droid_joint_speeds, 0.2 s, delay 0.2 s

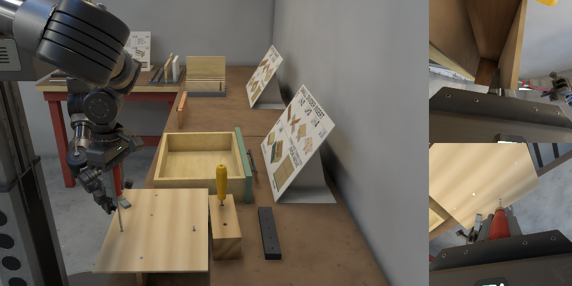R joints 85 40 -121 138 -69 -27 21, 315 -276 1015, 0 -1 -100, -30 -95 1, 27. L joints 0 -2 -80 62 35 22 -75, 303 -172 887, 68 -73 0, 0 0 100, 5. Torso joints 939. Base. Camera 560 -995 1469, -1 91 -42, 100 2 0

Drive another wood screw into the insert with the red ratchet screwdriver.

[-0.03, 0.03, 0.02, -0.03, 0.02, -0.03, -2.31, 1.00, 0.00, -0.01, 0.01, -0.05, 0.00, 0.03, 0.02, 1.00, 0.008, 0.000, 0.000, 0.00]
